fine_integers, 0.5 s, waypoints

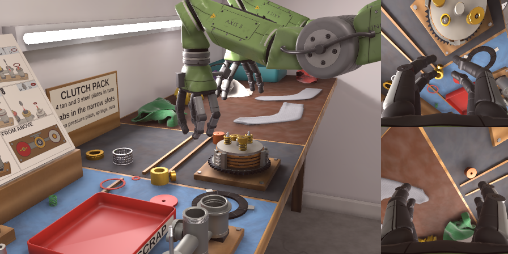R 416 -336 141, 0 0 -100, 63 78 0, 126, tips 18 -74 147, 18 74 146, -18 74 146, -18 -74 147. L 462 -1 120, 0 0 -100, -71 70 0, 30, tips 18 23 147, 18 -23 146, -18 -23 147, -18 23 147. Base. Camera 247 833 391, 25 -92 -29, -96 -26 -1
41552,-33646,14109,10463,29604,16,12610,1796,-7449,14688,1842,7419,14634,-1842,7378,14644,-1842,-7399,14671,46163,-93,12000,12073,-28952,-6,2986,1831,2263,14685,1842,-2323,14638,-1842,-2288,14663,-1842,2268,14667,0,0,0

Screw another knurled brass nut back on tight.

41558,-33631,14131,10456,29603,72,12610,1803,-7439,14692,1842,7411,14640,-1842,7313,14700,-1842,-7380,14690,49792,2584,7384,6490,-30704,73,3003,1831,2275,14684,1842,-2342,14632,-1842,-2307,14658,-1842,2288,14662,27,3,1
